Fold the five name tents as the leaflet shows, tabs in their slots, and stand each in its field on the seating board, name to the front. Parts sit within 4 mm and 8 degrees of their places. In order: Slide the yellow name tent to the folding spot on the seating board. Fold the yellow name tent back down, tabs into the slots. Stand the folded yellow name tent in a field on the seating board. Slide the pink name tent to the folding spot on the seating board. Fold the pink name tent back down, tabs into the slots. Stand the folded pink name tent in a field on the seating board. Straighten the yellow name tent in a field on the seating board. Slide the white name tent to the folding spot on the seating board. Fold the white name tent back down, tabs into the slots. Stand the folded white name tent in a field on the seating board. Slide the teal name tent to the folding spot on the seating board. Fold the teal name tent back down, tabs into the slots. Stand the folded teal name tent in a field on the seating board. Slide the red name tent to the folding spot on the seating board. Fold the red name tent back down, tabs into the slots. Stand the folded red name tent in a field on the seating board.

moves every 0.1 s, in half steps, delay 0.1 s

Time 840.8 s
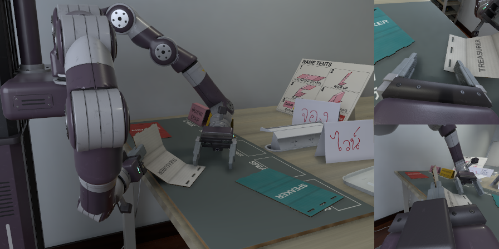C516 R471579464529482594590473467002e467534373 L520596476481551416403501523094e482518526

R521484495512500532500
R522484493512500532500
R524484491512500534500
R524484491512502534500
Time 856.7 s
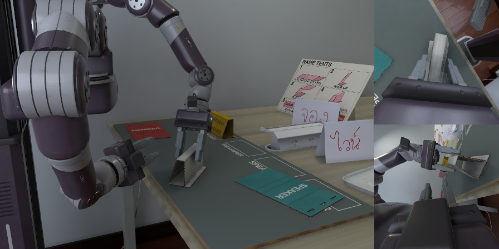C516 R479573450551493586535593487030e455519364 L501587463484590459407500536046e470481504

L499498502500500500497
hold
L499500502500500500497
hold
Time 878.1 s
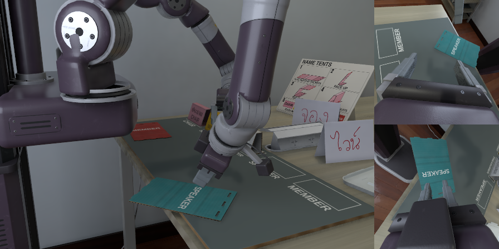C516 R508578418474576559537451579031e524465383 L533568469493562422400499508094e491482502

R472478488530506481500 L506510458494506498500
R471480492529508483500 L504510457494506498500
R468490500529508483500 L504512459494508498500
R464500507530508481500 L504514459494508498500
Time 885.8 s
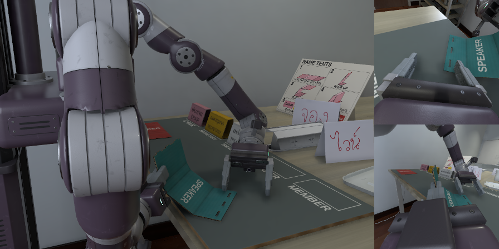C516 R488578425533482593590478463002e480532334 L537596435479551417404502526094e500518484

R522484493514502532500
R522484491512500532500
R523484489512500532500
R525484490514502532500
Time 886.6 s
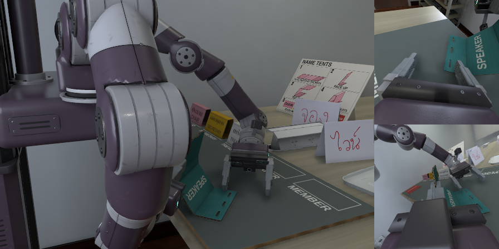C516 R499572421542482589589526464002e490526335 L537596435479551417404502526094e500518484

R527492488514502532500
R529494489512502532500
R529498489512500532500
R529500489512500532500
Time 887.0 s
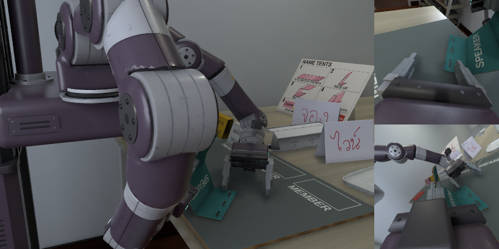C516 R506570418547484587579553468002e498522336 L537596435479551417404502526094e500518484

R527498488512502532500
R528502486512502532500
R526504486514500532500
R525508488514500532500
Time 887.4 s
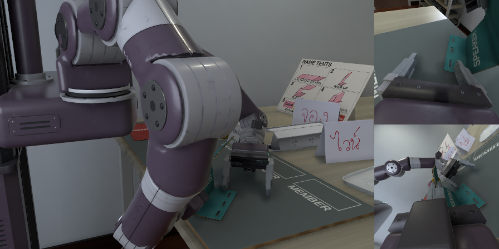C516 R512571416550487586566570473002e502519337 L537596435479551417404502526094e500518484

R523510489511502529500
R513506494506502519500
hold
hold
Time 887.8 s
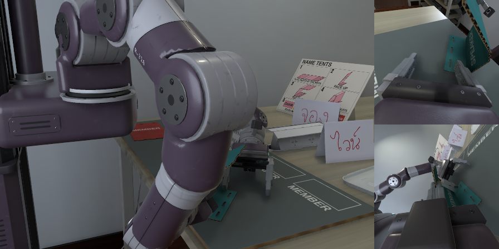C516 R517573414552490585551584479002e505518339 L537596435479551417404502526094e500518484

R508506494506500513500
R520514490512500527500
R523518489512500532500
R520518490512500532500
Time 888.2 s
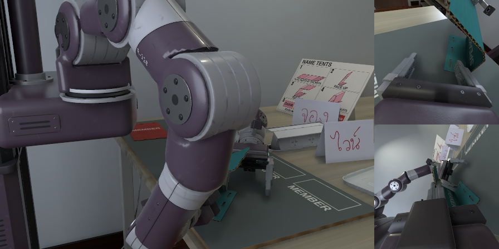C516 R519574413553491584542589483002e507518339 L537596435479551417404502526094e500518484

R515516493512500534500
R510514495512500534500
R505514498512500532500
R501514498512500532500
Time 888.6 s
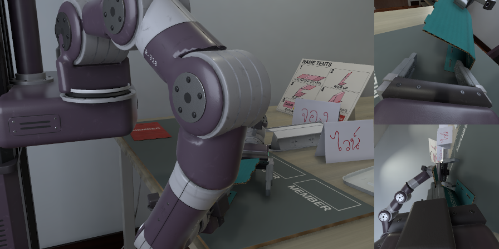C516 R523578411555496583517598493002e509518340 L537596435479551417404502526094e500518484

R500514500512500532500
R497514501512500532500
R497514503514500534500
R497514503512498534500
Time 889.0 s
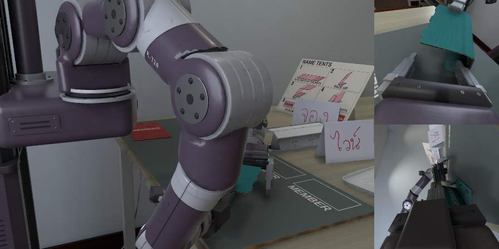C516 R524581411556501583493600503002e509518340 L537596435479551417404502526094e500518484

R497512501512498532500
R497510501512500532500
R497508503512500532500
R497504503512500532500
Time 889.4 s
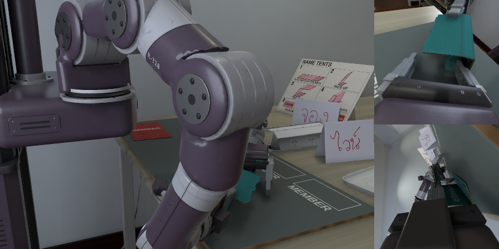C516 R523584411555506584472595511002e510518340 L537596435479551417404502526094e500518484

R495504502514498532500
R495502502515500531500
R495502502515500531500
R495502502514500532500
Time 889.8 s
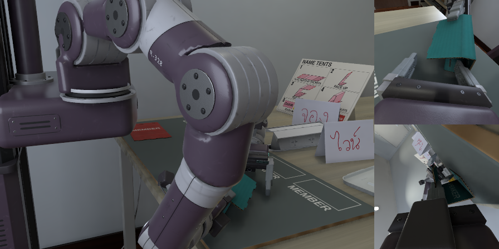C516 R523585411552511585448583521002e511517340 L537596435479551417404502526094e500518484

R493500502514500532500
R493498502513500530500
R493500502514500528500
R493500502514500528500
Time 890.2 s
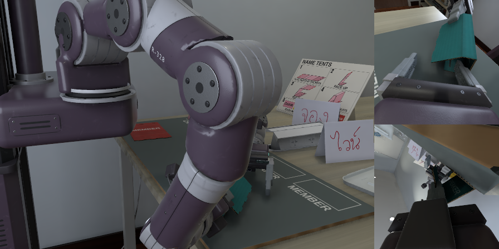C516 R522586411549515586433569527002e512515340 L537596435479551417404502526094e500518484

R490498503513502530500
R490498505513502530500
R492498504513500530500
R492498504514500528500
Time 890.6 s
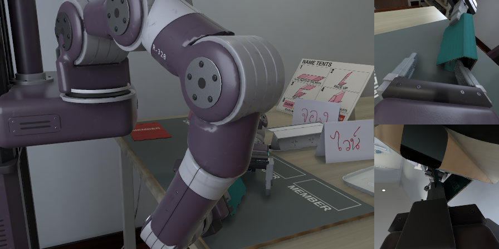C516 R521586412546517587420550533002e512514340 L537596435479551417403502526094e500518484

R492498506515500529500
R490498505515500531500
R492498506514500532500
R492498504515502531500
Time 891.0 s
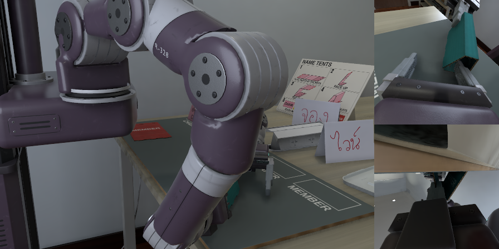C516 R519587413542519589411528536002e513513340 L537596435479551417404502526094e500518484

R492498504512502525500
R494498504512500521500
R495496502509500516500
R497496501507500511500
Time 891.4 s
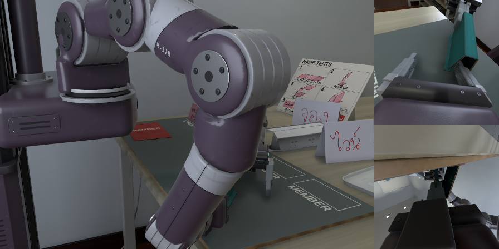C516 R518587413538520590408506538002e514513340 L537596435479551417404502526094e500518484

R497496501504502506500
hold
hold
R500498500502500501500
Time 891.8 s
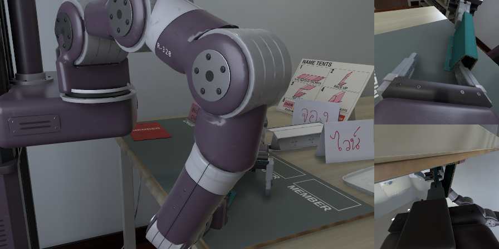C516 R517587413538520591408500538002e514512340 L537596435479551417404502526094e500518484

hold
hold
hold
R497498501501502498500
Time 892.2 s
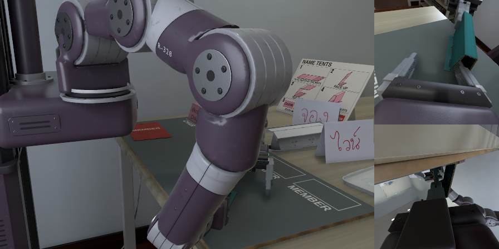C516 R518587413537520591407500538002e514512340 L537596435479551417404502526094e500518484

R497500501
R497500501501500498500
hold
hold
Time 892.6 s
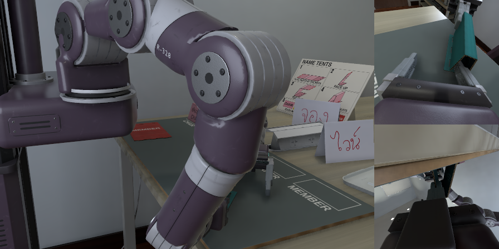C516 R517587413537519591407501538002e514513340 L537596435479551417404502526094e500518484

R499500502
R501500503
R501502503
R499504502
R497504503
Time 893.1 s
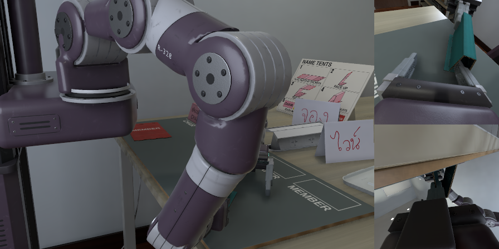C516 R518587413537519591407501538002e514513341 L537596435479551417404502526094e500518484

R497504501
R497506501
R497508501
hold
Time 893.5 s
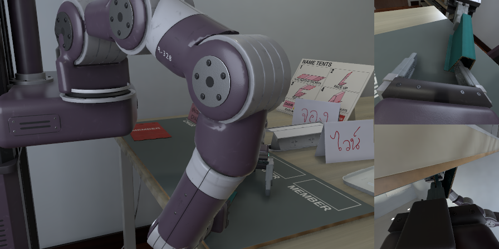C516 R518588413537519591408500538002e514514341 L537596435479551417404502526094e500518484

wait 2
R495502502
R495500502
R495498502
R497494501
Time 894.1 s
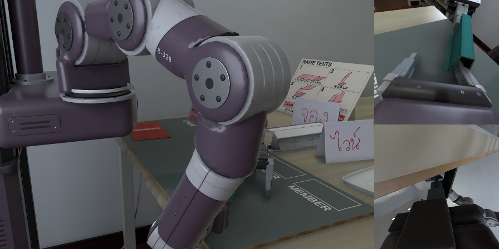C516 R518588413538519591408500538002e514514340 L537596435479551417404502526094e500518484

R497492501500500500500
R497492501
hold
hold
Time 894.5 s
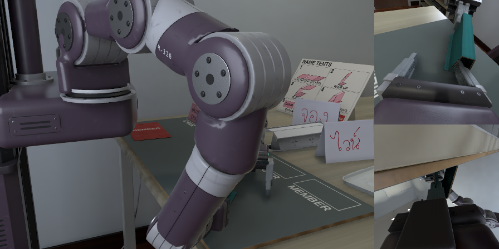C516 R518588413538520590408501539002e514513340 L537596435479551417404502526094e500518484

hold
R497498501
R497502501503500499514
R497502501503500499508
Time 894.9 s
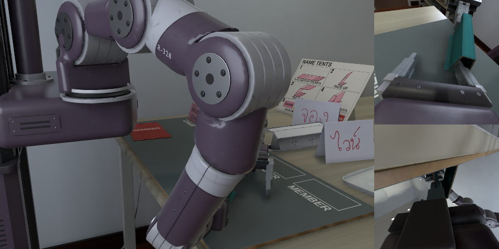C516 R518588413538520590408501539002e514513340 L537596435479551417404502526094e500518484

hold
hold
hold
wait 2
R496498494
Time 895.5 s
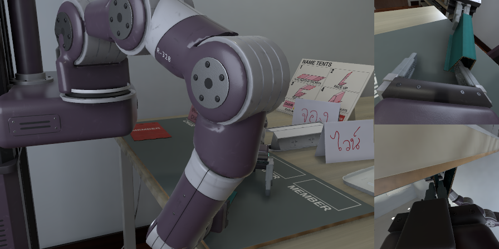C516 R518588413538519591408501539010e514514340 L537596435479551417404502526094e500518484

R493496489
R490494480
R488492475
R488492473
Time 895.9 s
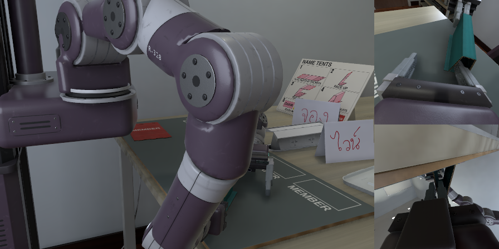C516 R516587409538519590408501539010e509513336 L537596435479551417404502526094e500518484

R488492475
R489494477
R493496485
R496498492
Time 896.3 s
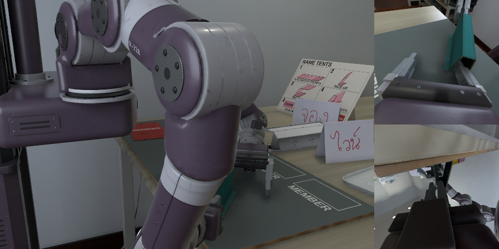C516 R514586404538519590408501539010e505511332 L537596435479551417404502526094e500518484

R496498499
R497498501
hold
R497498501498500499520
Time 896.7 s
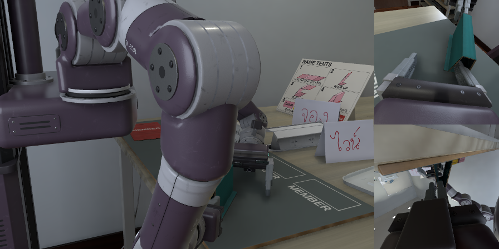C516 R514586404538519591408501539010e504511332 L537596435479551417404502526094e500518484

R497498501496500494500 L498498499
R498496499496500488500 L497494501
R496494501492500480500 L501490509
R493492502490500475500 L502486518
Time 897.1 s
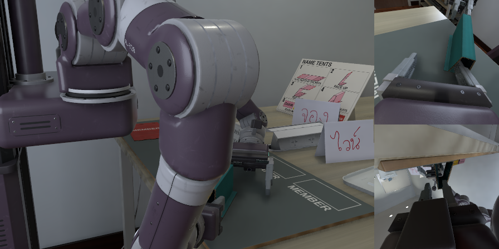C516 R514586404539519590408508539030e503510331 L537595435479551417404503526094e500518484

R490490503487500470500 L507478528
R490488503486500468500 L509472535
R492488506486498468500 L502462530507502498500
R492488504486498466500 L495452521516504495500
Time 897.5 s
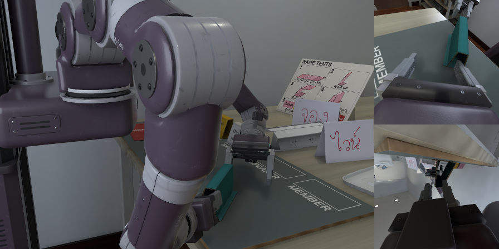C516 R512584404544519588413535536030e500510330 L539589442479553418404503526094e500512488

R489488502486500466500 L487444506526506492500
R486488504486500466500 L478442490530506491500
R486488504486500466500 L472448478530508491500
R487488506486500466500 L466458471528508493500
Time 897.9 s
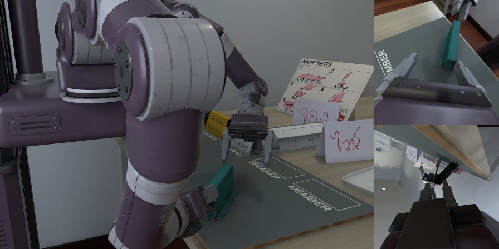C516 R510582405548516586424556532030e496510328 L536579441480568429405503530094e498495485

R489490509486500468500 L460474463527506495500
R486490510486500468500 L456488457525506494500
R487488508486498468500 L452494454523506493500
R485488507486498466500 L451494453523506493500
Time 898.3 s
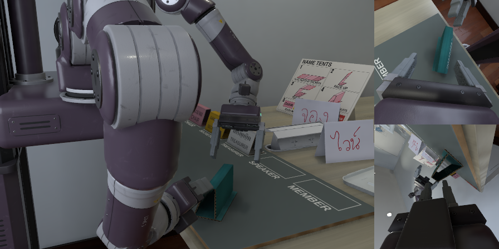C516 R508580406551513585440576525030e491512327 L528575433481581444406502534094e492480475

R485488507486500466500 L457494460521506495500
R485488507486500466500 L465494467516504495500
R485490507486500468500 L471494473511502498500
R485492507487500470500 L479494480507502498500
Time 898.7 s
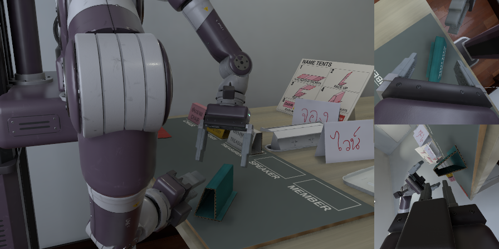C516 R505577408554508584465592515030e483514325 L519574424484589458407501537094e484472465

R490494505492500480500 L489496490504502499500
hold
R499498502500498500500
hold
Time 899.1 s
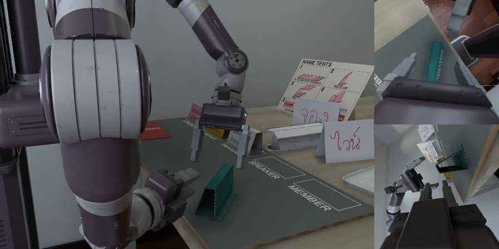C516 R503577408555506583473596511030e480515325 L517574422484590460408500538094e483471463

hold
R492496504494500485500 L499504502500500500490
R485492506488500473500 L499510502500500500481
R483490507486500468500 L499516502
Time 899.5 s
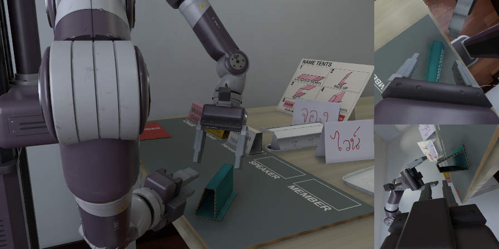C516 R503576408555504584479598508030e480515325 L517575423483590460408500538075e483471463

R483490507486500466500 L501520503500500500490
R485492507486500466500 L501528503
R485494507486500466500 L499532504498500499491
R483492507486498468500 L499530504
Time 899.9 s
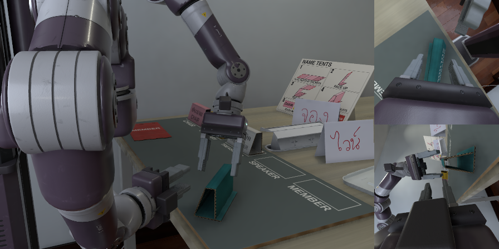C516 R499575410556498583508600497030e471518324 L518581423483590459408500538056e486476463

R482490509486498468500 L499522502501498498490
R482490509486500466500 L502516501
R485492507488500468500 L501512503
R490494505492498480500 L499506502
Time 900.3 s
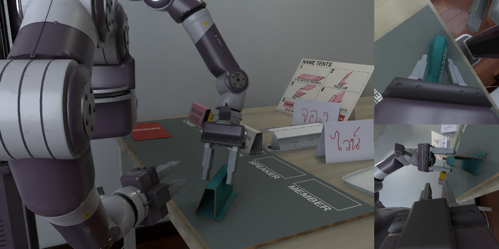C516 R496573411555494583529595488030e467519324 L518585423484590460407500538046e487479462

hold
hold
hold
R499500502 L499500502500500500497
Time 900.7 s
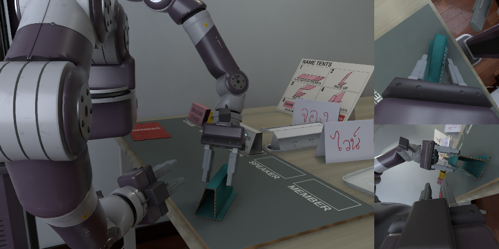C516 R495573411554493584535593486030e466520325 L518586423484590460407500537046e487480462

hold
L499498502500500500497
hold
L497498501500500500497
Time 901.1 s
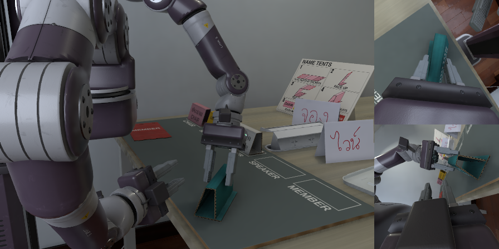C516 R495573411554493584534593486030e466520325 L518586423484590460407500537040e487480462

hold
L499500502500500500497
hold
L500498500498500499497
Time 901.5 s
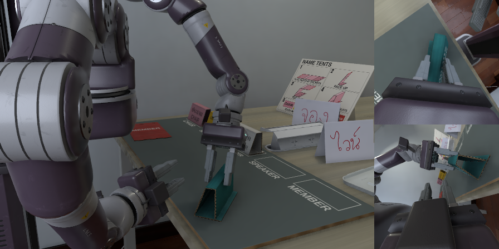C516 R495573411554493584534593486030e466520325 L518586423484590460407500537034e487480462

hold
L499498502500500500497
hold
L497500501
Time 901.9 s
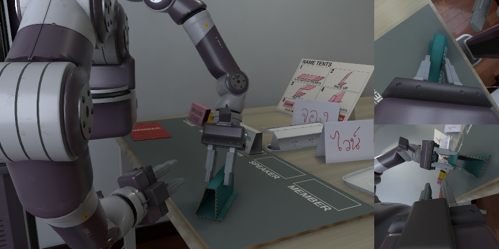C516 R495573411554493584534593486030e466520325 L518586423484590459407500537032e487480462

hold
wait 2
R492496504493500485500 L499486502
R485494506486500472500 L501474503
R483494507486500468500 L507462511500496500500
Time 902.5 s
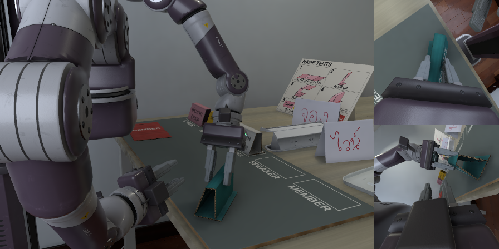C516 R494572412553492584541590483030e464520325 L518584423484590459407500537032e486478463

R483494507488500468500 L513460524500490500500
R489496507493500478500 L531470545500480500500
L548488563500472500500
R499498502 L557496573500468500500
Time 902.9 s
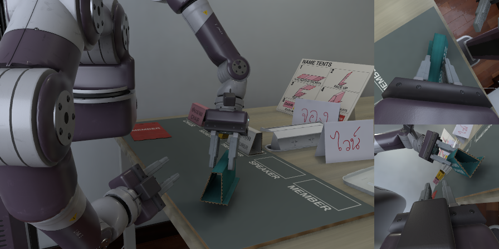C516 R492572413552488585557579477030e461522325 L523577430489590458404501527032e487473469

L559500573500466500500
L555500572500466500500
L552498575500466500500
L554496578501466498500
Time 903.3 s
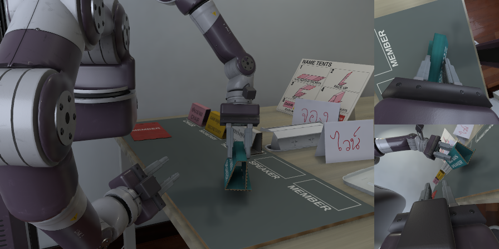C516 R492572413551488585556579477030e461521325 L534577443497590456400500506032e489474476

L556496577501468498500
L557496573500468500500
L559496569502468501500
L563500568503472499500
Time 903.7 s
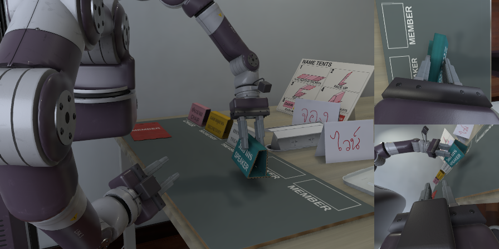C516 R492571413551488585556579477030e461521325 L546576459508590456402500482032e492476485

L568502566501480498500
L572504561501484498500
L570506556501488498500
L559514544501492498500
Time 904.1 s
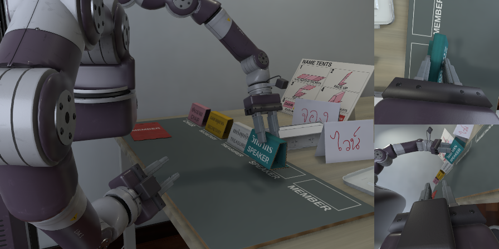C516 R492571413551488585556579477030e461521325 L560577473515590458406500466032e498483492

L543524528501494498500
L525528513
L509528505501498498500
L502518501
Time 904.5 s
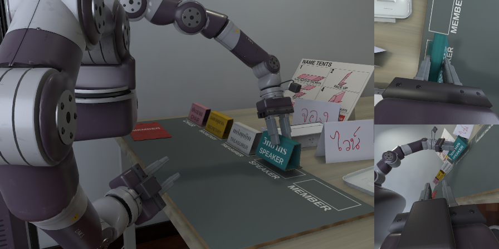C516 R492572413551488585556579477030e461521325 L571582480517590459408500461032e502495495

hold
hold
hold
hold
hold
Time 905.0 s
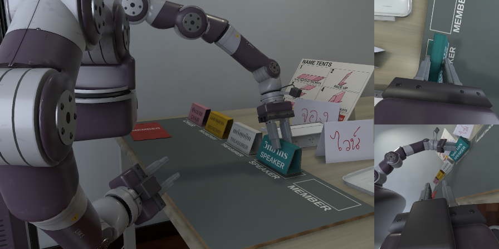C516 R492572413551488585556579477030e461521325 L571584480517590460408500461032e502496495

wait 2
L497500501
L497504501
L498506499
L498506499
L500506500
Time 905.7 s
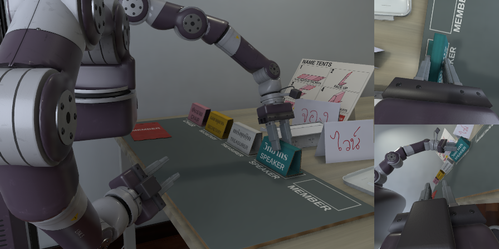C516 R492572413551488585556579477030e461521325 L571585479517590460408500461032e503497495

L500504500
R497498501
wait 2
L499504502
L499502504
hold
